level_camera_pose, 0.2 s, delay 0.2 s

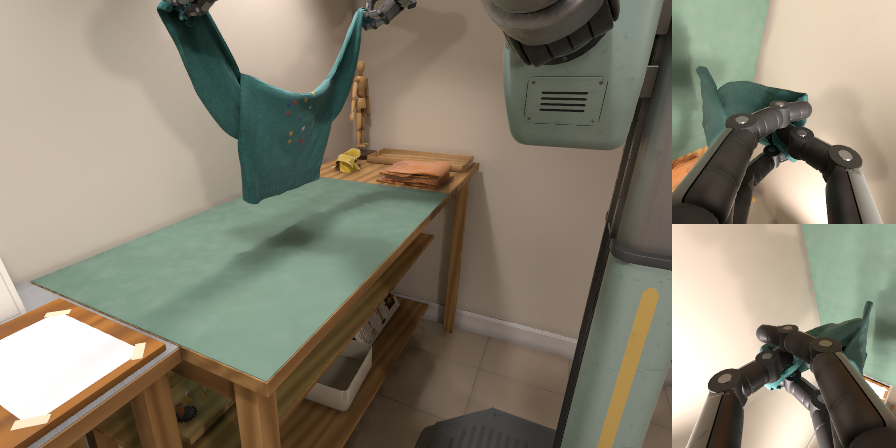R 89 -113 1256, -74 66 13, 50 67 -55, 0, tips 0 1 140, 23 -14 139, 0 14 151, -23 -13 140. L -224 -96 691, -50 67 56, -74 -66 13, 0, tips 0 0 139, 23 14 139, 0 -15 150, -23 10 140. Base. Camera 1207, 0 36 93, 100 1 0
R522472564426566513550567445000t500500500i500500500m500500500r500500500 L444476423450567556426434513000t500500500i500500500m500500500r500500500 B500500500

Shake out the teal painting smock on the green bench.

Rt500517488m500470486r500498498 L443476423t500485490m500527488r500502499
